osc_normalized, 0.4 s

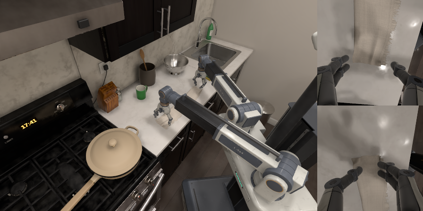R 127 -698 52, -2 2 -100, -70 71 3, 33, tips 0 -26 146, 12 25 147, -12 25 147. L 476 -345 50, 2 -3 -100, -70 71 -4, 96, tips 0 57 146, 12 -56 147, -12 -56 147. Camera 610 447 952, -9 -71 -69, -99 11 2

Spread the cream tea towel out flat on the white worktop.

[0.021, -0.018, -0.008, 0.000, 0.000, 0.000, 0.46, 0.000, 0.000, 0.000, 0.000, 0.000, 0.000, 0.000, 0.000, 0.000, 0.010, -0.023, -0.007, -0.012, -0.007, 0.000, -0.55, 0.000, 0.000, 0.000, 0.000, 0.000, 0.000, 0.000, 0.000, 0.000]
